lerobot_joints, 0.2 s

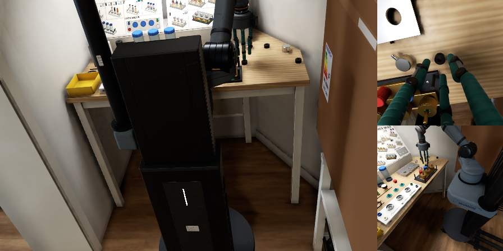R joints 63 -53 46 75 -19 69 120, 574 -216 875, 0 0 -100, 52 -86 0, 44. Torso joints 713. Base. Camera -930 -234 1632, 78 18 -60, 11 -98 -15
{"j1.pos": 62.5, "j2.pos": -52.5, "j3.pos": 46.5, "j4.pos": 75.1, "j5.pos": -18.8, "j6.pos": 69.0, "j7.pos": 119.9, "grip.pos": 35, "t1.pos": 712.6, "forward.pos": 0.0, "left.pos": 0.0, "turn_left.pos": 0.0}

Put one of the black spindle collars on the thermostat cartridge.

{"j1.pos": 62.8, "j2.pos": -52.8, "j3.pos": 47.0, "j4.pos": 75.4, "j5.pos": -18.5, "j6.pos": 67.9, "j7.pos": 120.3, "grip.pos": 35, "t1.pos": 712.5, "forward.pos": 0.0, "left.pos": 0.0, "turn_left.pos": 0.0}
